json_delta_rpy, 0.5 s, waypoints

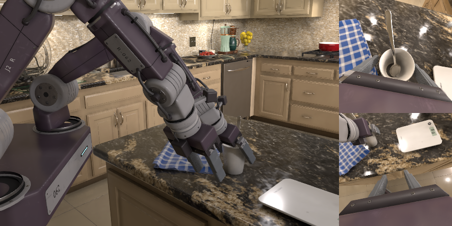R 478 -7 134, 36 35 -87, 71 -71 0, 55. L 589 258 59, 47 43 -77, 67 -74 0, 110. Camera 410 -694 480, -3 96 -28, 100 2 -3

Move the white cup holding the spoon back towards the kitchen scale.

{"right": {"position": {"x": -0.3, "y": 0.0, "z": 0.1}}, "left": {"position": {"x": -56.3, "y": -47.3, "z": 87.1}, "rotation": {"roll": -0.1, "pitch": -0.1, "yaw": 0.0}}}
